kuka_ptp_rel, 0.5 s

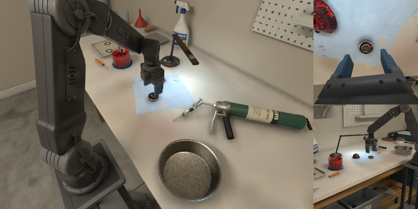R joints -30 21 109 0 50 30, 377 161 71, 0 0 -100, 0 -100 0, 72. Camera 75 -297 530, 39 57 -72, 81 -59 -2

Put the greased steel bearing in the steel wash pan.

PTP_REL {A1 -0.26, A2 3.39, A3 1.51, A4 -0.49, A5 -4.54, A6 0.60}
GRIP(66.0)
